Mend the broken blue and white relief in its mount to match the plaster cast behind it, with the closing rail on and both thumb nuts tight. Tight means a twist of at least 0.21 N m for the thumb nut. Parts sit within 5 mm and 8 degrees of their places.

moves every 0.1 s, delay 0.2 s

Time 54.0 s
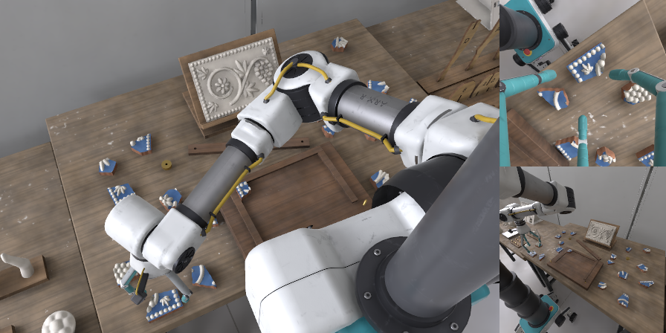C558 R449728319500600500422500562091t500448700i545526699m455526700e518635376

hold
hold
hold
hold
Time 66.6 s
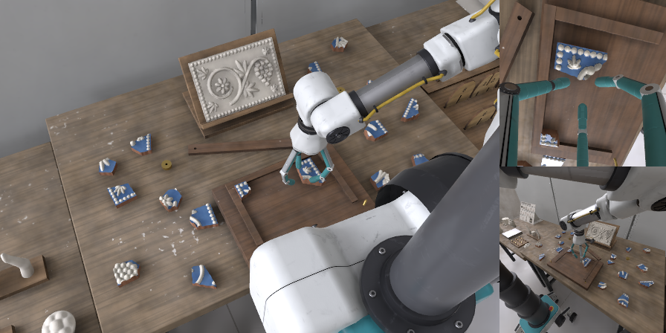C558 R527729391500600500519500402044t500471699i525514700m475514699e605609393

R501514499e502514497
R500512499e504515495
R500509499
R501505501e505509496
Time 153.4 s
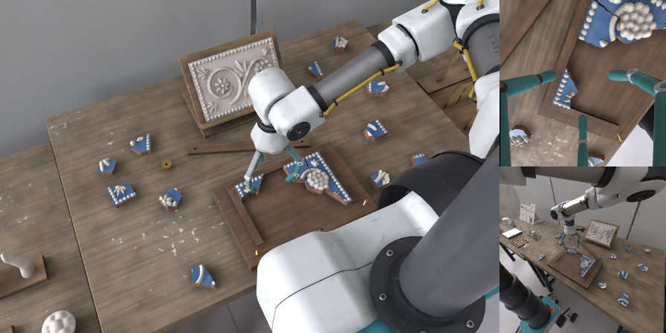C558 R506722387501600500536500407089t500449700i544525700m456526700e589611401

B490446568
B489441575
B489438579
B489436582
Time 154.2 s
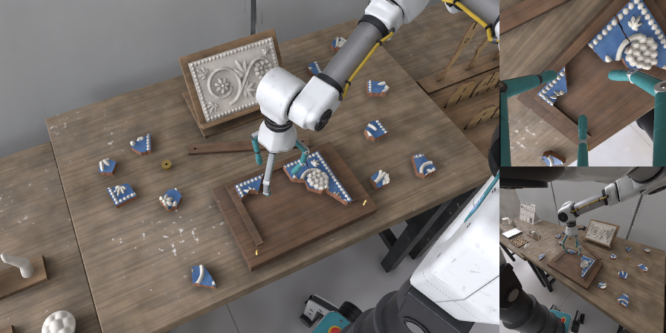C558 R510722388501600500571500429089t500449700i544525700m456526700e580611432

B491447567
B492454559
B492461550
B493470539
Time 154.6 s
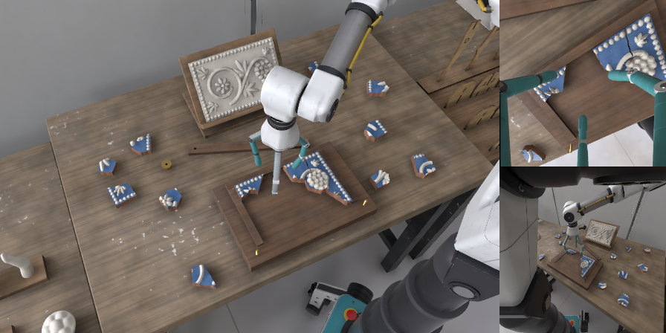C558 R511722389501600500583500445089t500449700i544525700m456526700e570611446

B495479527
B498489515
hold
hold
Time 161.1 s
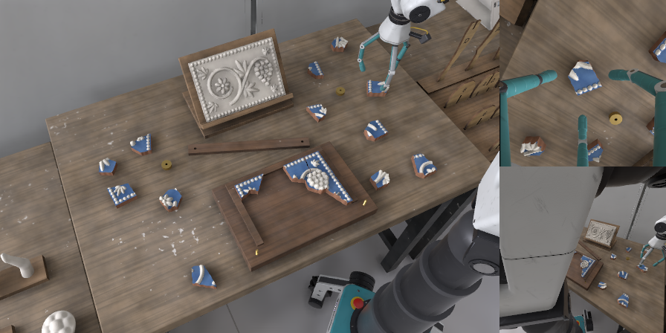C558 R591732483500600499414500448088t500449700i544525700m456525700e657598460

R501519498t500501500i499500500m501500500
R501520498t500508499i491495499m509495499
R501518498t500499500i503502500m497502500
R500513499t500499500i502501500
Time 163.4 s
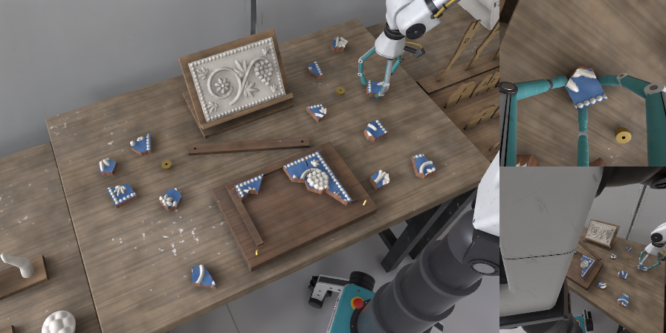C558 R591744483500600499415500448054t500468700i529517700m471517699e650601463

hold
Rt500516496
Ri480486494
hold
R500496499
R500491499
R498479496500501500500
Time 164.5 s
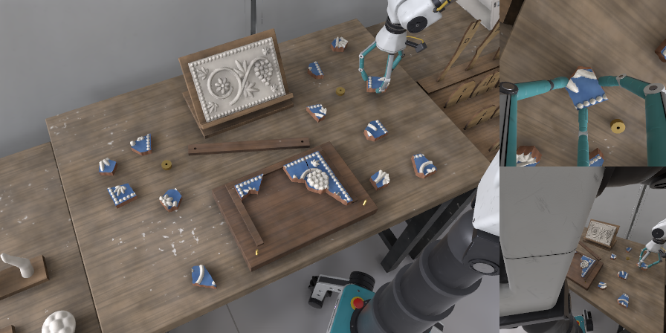C558 R590736482500600499414500449051t500469699i528517699m472517699e653599462

R466482457500512500500
R463492452500514500500
R461497449500514500500
R461499448500514500500
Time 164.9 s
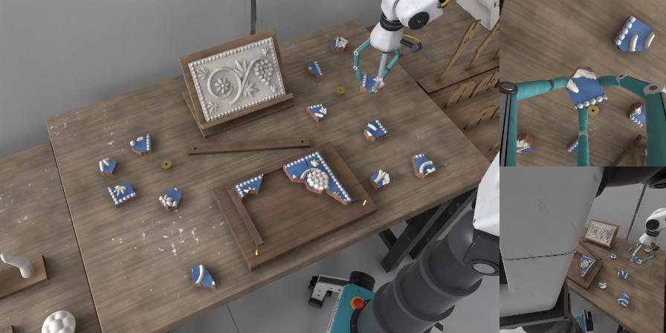C558 R580727469500600500408500460051t500469699i528517699m472517699e655598461

R460498448499515500500m520486494
R460498449499515500500e459512512
R459497450499515500500
R460497450500515500500e452511510
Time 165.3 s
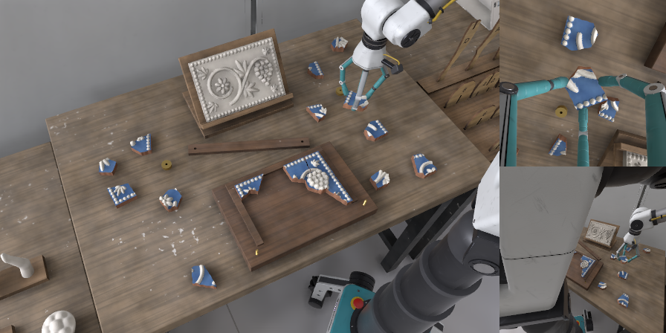C558 R567726452500600499403500477051t500469699i528517699m472517699e644602465

R461498449500515500500
R462496449500515501500
R461495449500514501500
R461496450500514501500e446515500
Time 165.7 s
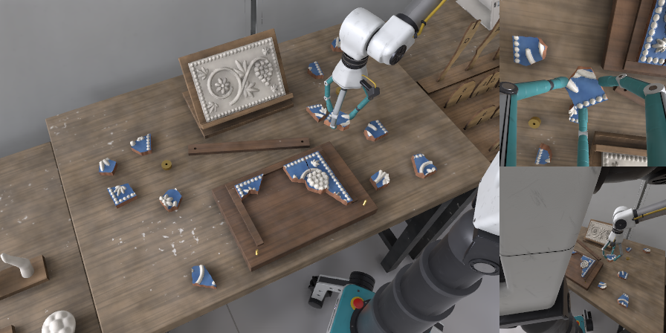C558 R553726435500600499400500495051t500469699i527517699m472517699e627607468

R460497450500515500500
R460497451500515500500i481486494
R461496450499515500500
R463497450499515500500
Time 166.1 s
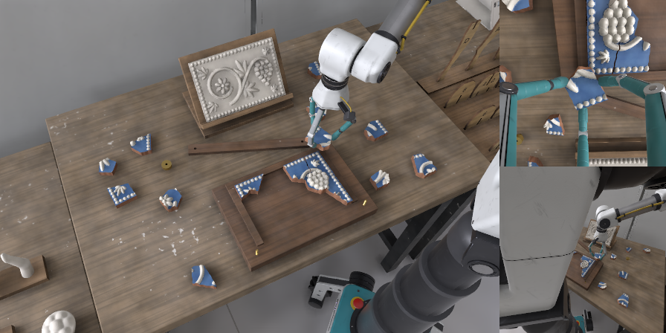C558 R539725418500600500401500512051t500469699i527517699m472517699e607613469

R462498450500515500500
R462500451500515501500
R463506451500515501500e449518475
R469508458500513501500
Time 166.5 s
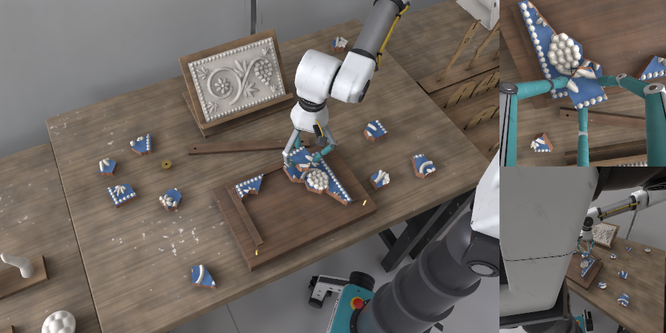C558 R526725401500600499405500530051t500469699i528516699m472517699e587619464

R477507470500510501500
R487505483
Ri481486494m519485493
hold
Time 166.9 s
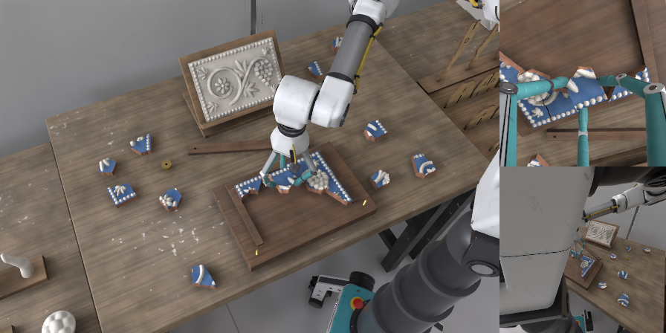C558 R515728387500600500410500544051t500469699i528516699m472517699e571625455

hold
R501498499500500500500
hold
R501502498
R501509498
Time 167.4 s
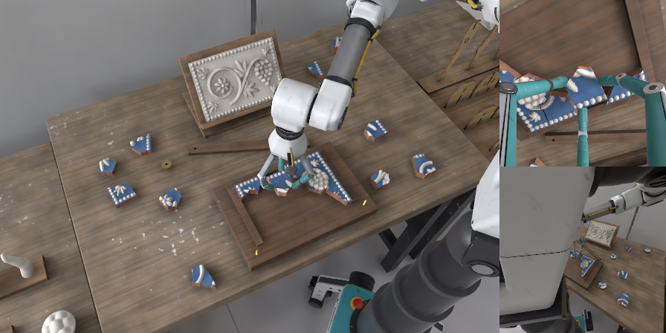C558 R515728387499600499410500544051t500469699i528516699m472516699e570626454

R502514498
R502516498
R502514498
R501511499
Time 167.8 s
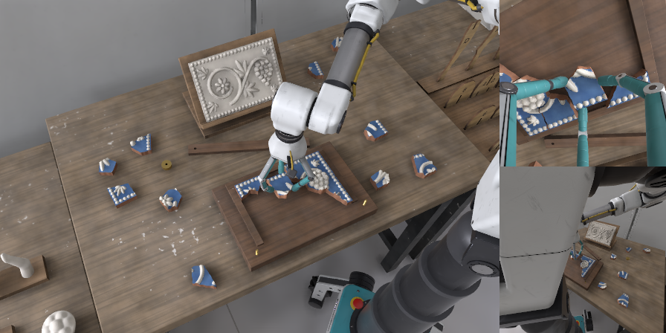C558 R515731386500600499410500545051t500469699i528516699m472516699e570627454

R500508499
R500506499
hold
R500501499
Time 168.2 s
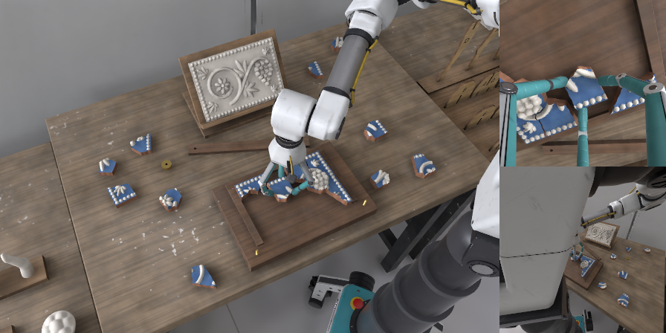C558 R515736386500600499410500544051t500469699i528516699m472516699e570630453

R500500499t500508499i490493498m509493498
Rt500501500i500500501m501500500
Rt500499500i501501500m499501500
Rt500499500i501501500m499501500
Rt500498500i502501500m499501500
Rt500498500i502501500m498501500
Rt500497500i502501500m498501500
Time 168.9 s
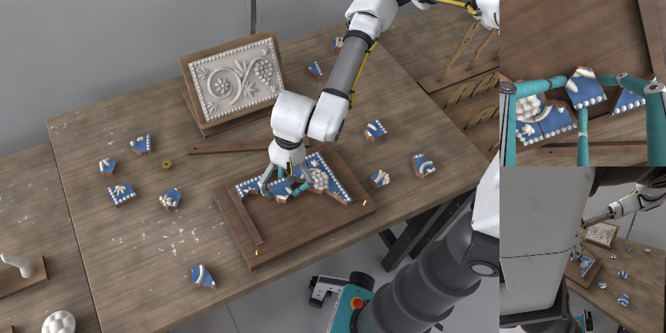C558 R515736386499600499410500544055t500466699i529517699m470517699e570631452

Rt500498500i502501500
hold
Rt500499500i501501500m499500500
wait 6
R501499499
hold
hold
R501495499
R501491499
R501485499
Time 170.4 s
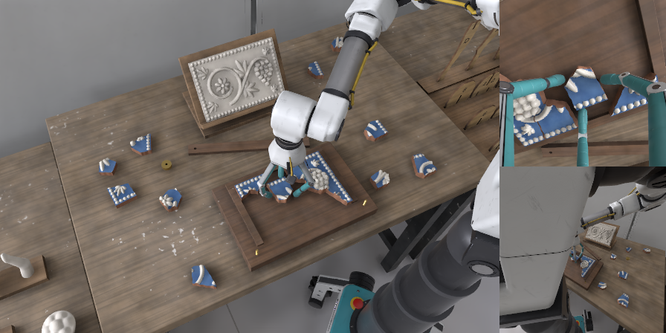C558 R515737387499600499410500544061t500463699i532519699m468518699e570631452

R501482499
R501482499e500488504
R501485499500499499500
R500491496500493499500t500505500i493496499m506497500
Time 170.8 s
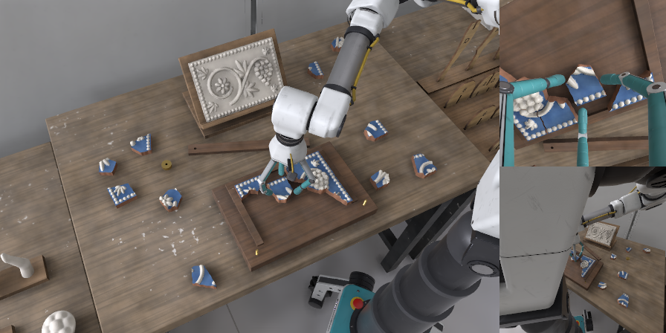C558 R515733387499600499410500544061t500463699i532519699m468518699e571629453

R500496492500486499500t500502500i498499500m501499500
R500499489500481500500t500503500i496498500m504498500
R499499488501479500500t500508498i490494498m510494498
R499499488501479500500t500502500i497498500m503498500
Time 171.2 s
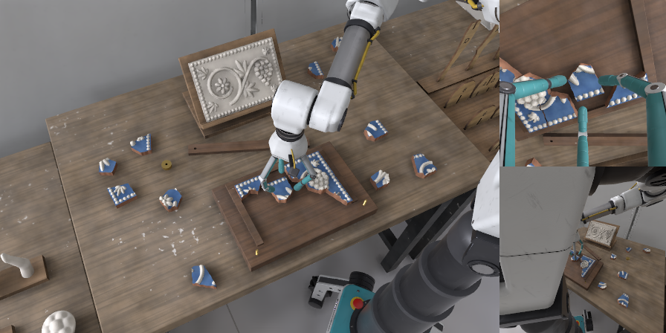C558 R515729386500600499408500538054t500466699i528516699m471517699e569626454

R499499488500479500500t500507499i491495498m508495498
R500499488500479500500t500497501i505503501m495503501
R500499488500479500500t500500501i504502501m497502501e491494497
R500498488500479500500t500498501
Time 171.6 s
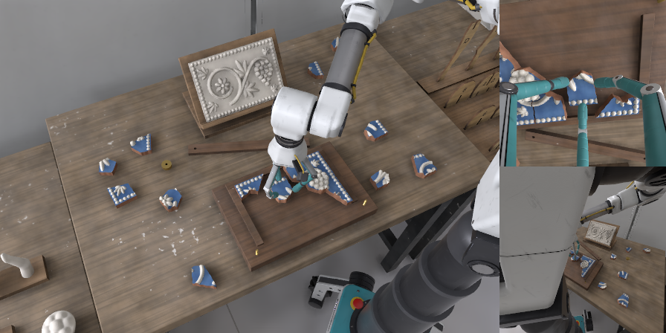C558 R515729382500600500401500514042t500470699i523513698m477513698e566625452

R499498488500479500500t500502501i500500501m500500501
R500499489500480500500t500504499i494497499m505497499
R500499488500479500500t500502500i498499500m501499500
R500499488500479500500t500504499i496498499m504498499
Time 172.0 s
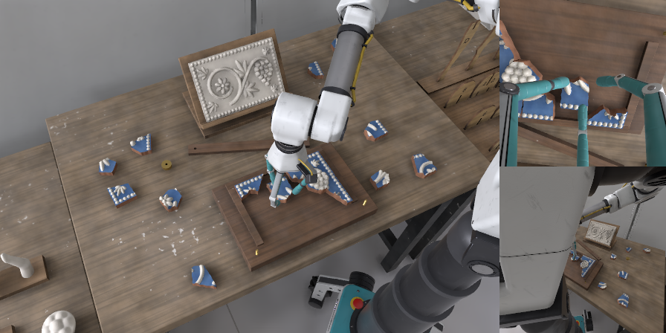C558 R515729378500600500401500489047t500470699i526515699m474515699e562624450

R500500489500480500500t500500501i501501501m499501501
R500505492500486500500
R500511495
R500515498e499505497
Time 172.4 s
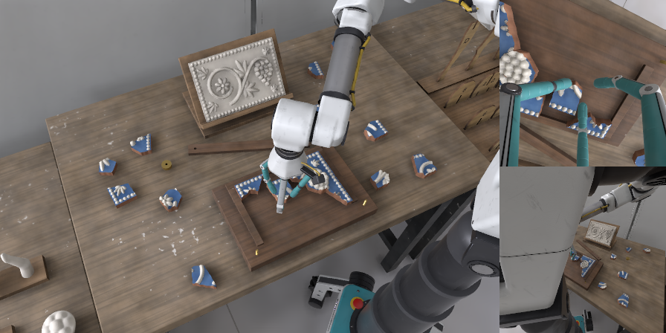C558 R515729375500600500407500465039t500474699i522513699m477513699e559623448

R500515499
R500513499
R501510499
R501506501
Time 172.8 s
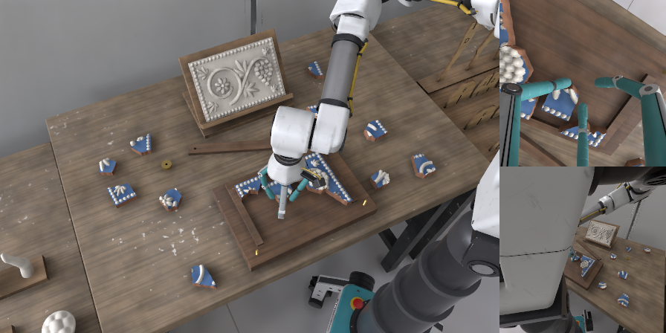C558 R515734374501600499409500459042t500473700i523514700m476514700e557624446

R501503503
R500500506
R500499508
R499499509
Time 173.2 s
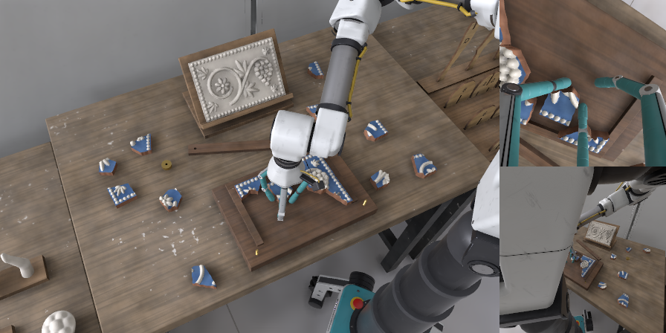C558 R515737375501600499409500459042t500473700i523514700m476514700e558626446

R500499510
R500499510
R501499510
R501499510
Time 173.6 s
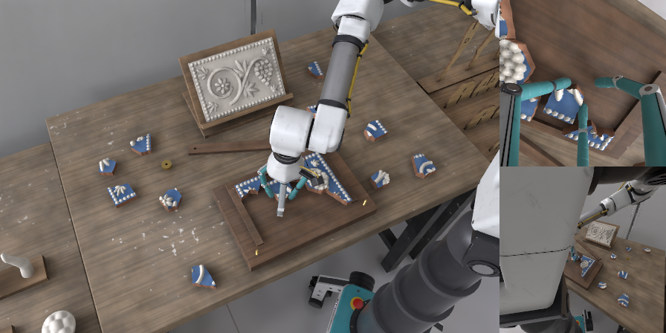C558 R514737378500600499409500459042t500473700i523514700m476514700e560625448

R501499509t500500499
R500498508m500499500
R500498505
R500498503
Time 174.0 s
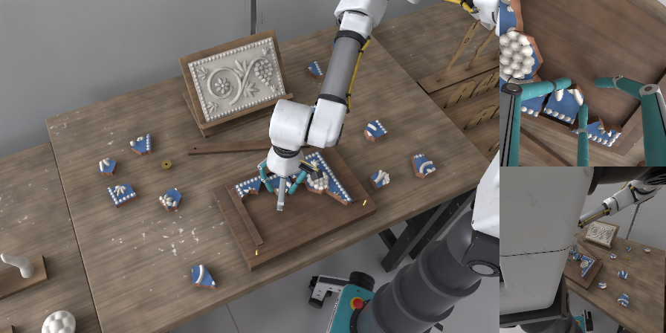C558 R514737382500600499409500459042t500473700i523514700m476514700e562624450

hold
Rt500500501
hold
hold
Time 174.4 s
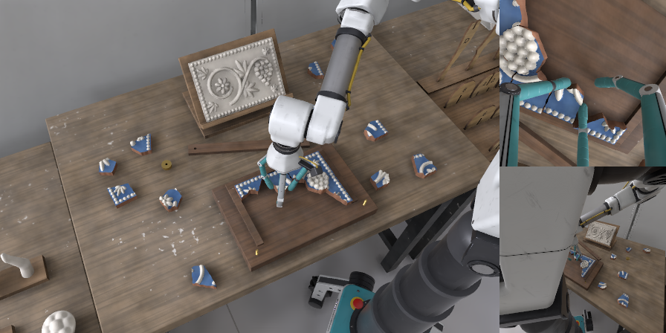C558 R514737383500600499409500459042t500472699i523514700m476514700e563624450

R500500500500501500500
R500500502
R500500503
R501499504500501500500
Rt500501499
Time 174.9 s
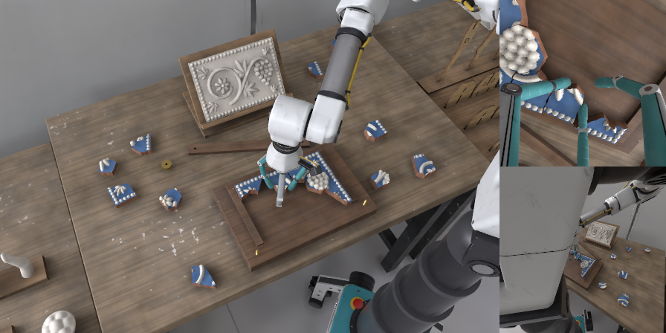C558 R514737384501600499409500460042t500472700i523514700m476514700e563624451

R501499502
hold
hold
hold
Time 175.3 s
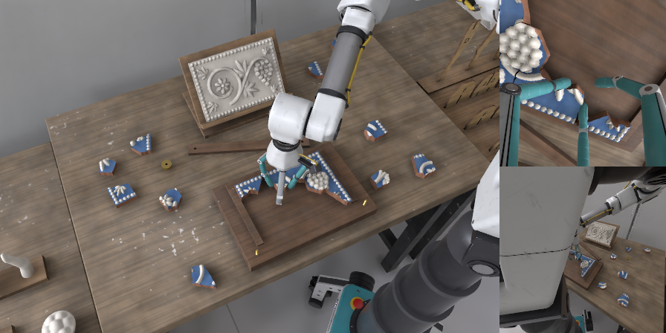C558 R514737385501600499408500460042t500473699i523514700m477514700e564624451

Rm499498499
R500499497
R500498496
R501495494
R501490494
R501484495
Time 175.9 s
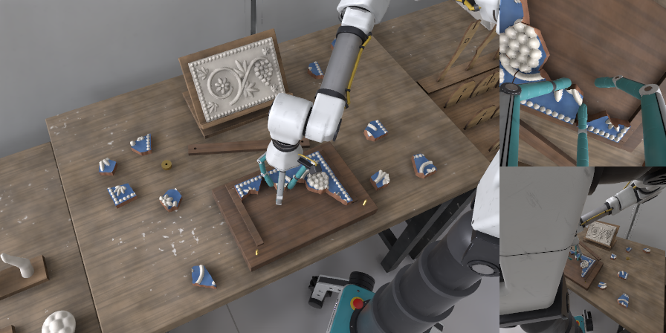C558 R514737385501600499408500460042t500473699i523514700m475513699e564624451

R501479497t500496501i503502500m498502501e500487504
R501474498t500491501i508504500m493505501
R501472498t500497500i503501499m498502500
R500474498t500495500i505503500m495503500
